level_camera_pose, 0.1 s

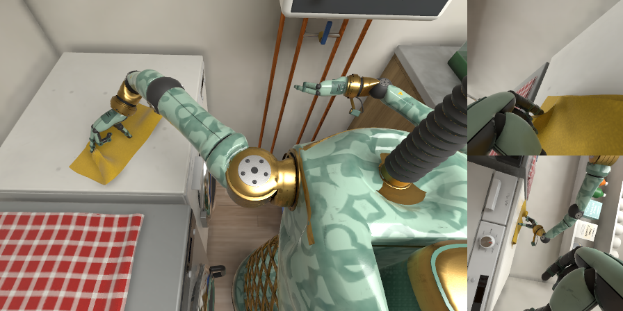R 218 489 578, -63 42 65, -77 -38 -51, 28, tips 13 11 104, 13 68 106, 5 37 62. L -343 569 420, -14 97 -19, 74 23 63, 67, tips 13 18 100, 13 -87 105, 6 -37 63. Camera 1439, 2 83 56, 100 -2 0
R555622395437542565423462449028t500500500i500500500m500500500 L414642355486597481574523563067t500500500i500500500m500500500

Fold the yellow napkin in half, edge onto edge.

R554623395437542565423462449029i500501500 L414644355486597481574523563076t502519487i501497500
